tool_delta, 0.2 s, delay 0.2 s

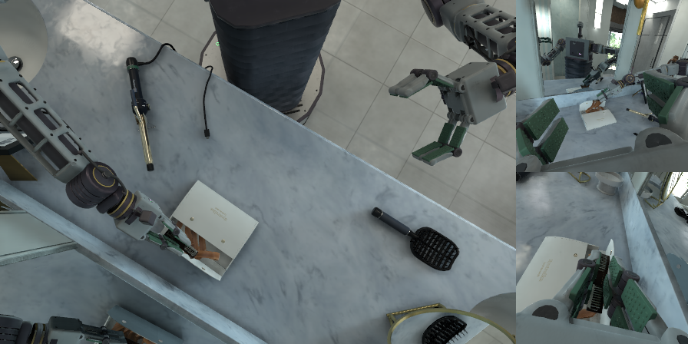R -186 827 -84, 62 58 -54, -64 -4 -77, 16. L 248 561 127, -88 7 -47, -46 -41 79, 112. Camera 944, 0 100 10, 100 0 0

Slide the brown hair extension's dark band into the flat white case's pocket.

R468495518502499498492 L500500500500500500500
